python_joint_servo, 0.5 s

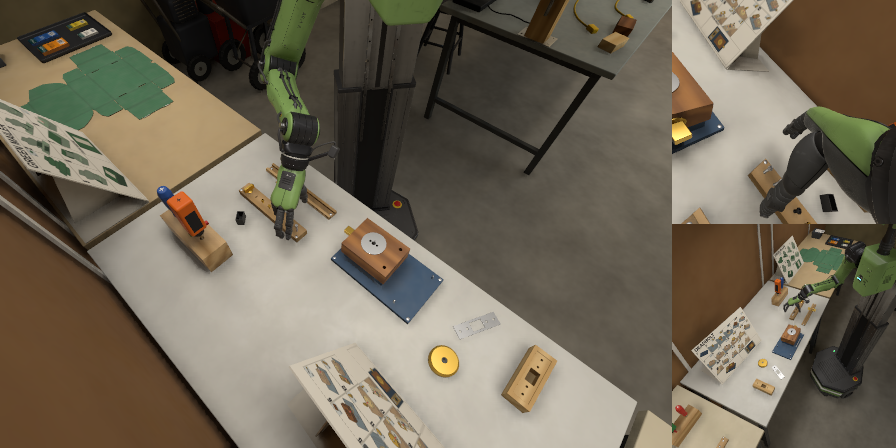R joints -13 24 116 -73 41, 408 -306 90, 0 0 -100, 87 -49 0, 96, tips 15 -12 123, 24 104 125, 7 106 125, -10 40 66. Torso joints 872. Base. Camera 901 -270 806, -54 8 -84, 13 99 1
arm.servo_j([-0.228, 0.420, 2.033, -1.270, 0.722])
arm.gripper.move(0.096)
arm.move_thumb(0.015, -0.012, 0.123)
arm.move_index(0.024, 0.104, 0.125)
arm.move_middle(0.007, 0.106, 0.125)
arm.move_ring(-0.010, 0.040, 0.066)
torso.move(0.872)
base.move(0.000, 0.000, 0.000)

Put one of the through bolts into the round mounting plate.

arm.servo_j([-0.235, 0.402, 1.979, -1.197, 0.685])
arm.gripper.move(0.056)
arm.move_thumb(0.015, 0.017, 0.125)
arm.move_index(0.024, 0.084, 0.126)
arm.move_middle(0.007, 0.083, 0.125)
